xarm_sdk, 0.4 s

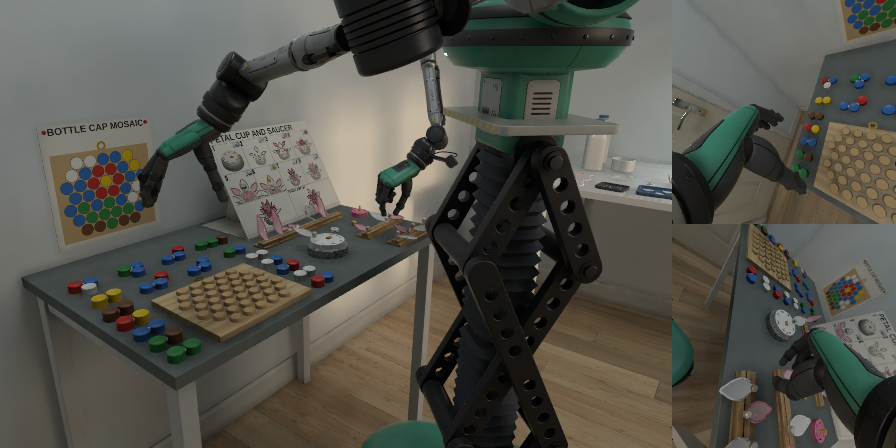R 112 -364 89, 12 -15 -98, 95 30 7, 10, tips 15 29 124, 16 64 126, 6 43 74, -10 40 66, -22 39 60. L 551 14 245, 0 0 -100, -100 0 0, 96, tips 15 12 123, 21 -106 124, 4 -106 125, -13 -107 122, -28 -104 102. Base. Camera 392 851 476, -11 -94 -32, -99 11 1
right.set_servo_cartesian([112.2, -363.8, 88.7, 176.1, 10.1, 106.7])
right.set_gripper_position(85)
right.move_thumb(15.2, 29.0, 124.3)
right.move_index(15.7, 63.8, 125.6)
right.move_middle(5.9, 43.4, 74.2)
right.move_ring(-9.8, 40.0, 65.8)
right.move_little(-21.6, 38.7, 59.5)
left.set_servo_cartesian([550.8, 14.5, 245.2, 179.9, 0.1, -90.0])
left.set_gripper_position(850)
left.move_thumb(15.1, 12.0, 123.1)
left.move_index(21.1, -105.7, 124.2)
left.move_middle(4.0, -106.2, 125.3)
left.move_ring(-12.5, -106.9, 121.6)
left.move_little(-28.1, -104.4, 102.2)
base.move(0.0, 0.0, 0.0)

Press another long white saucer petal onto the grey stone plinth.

right.set_servo_cartesian([83.0, -370.3, 77.6, 175.7, 11.2, 123.7])
right.move_thumb(15.5, 29.6, 124.3)
right.move_index(15.4, 63.9, 125.6)
right.move_middle(5.8, 43.2, 74.1)
right.move_ring(-9.9, 40.3, 65.5)
right.move_little(-21.4, 38.7, 59.6)
left.set_servo_cartesian([550.0, 14.7, 246.5, 179.9, 0.0, -89.9])
base.move(0.0, -0.1, 0.0)
